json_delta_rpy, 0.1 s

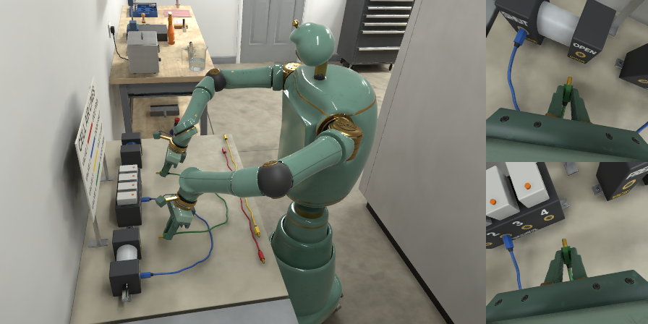R 591 -93 936, 41 -7 -91, -16 -99 0, 15. L 591 244 937, 42 7 -91, 16 -99 0, 15. Base. Camera 588 1164 1843, -20 -80 -57, -98 20 5

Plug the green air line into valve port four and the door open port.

{"right": {"position": {"x": 8.0, "y": 2.6, "z": -6.4}, "rotation": {"roll": 0.1, "pitch": 0.0, "yaw": 2.2}, "grip": 0.00}, "left": {"position": {"x": 8.1, "y": -0.3, "z": -6.3}, "rotation": {"roll": 0.1, "pitch": -0.2, "yaw": -2.2}, "grip": 0.00}}
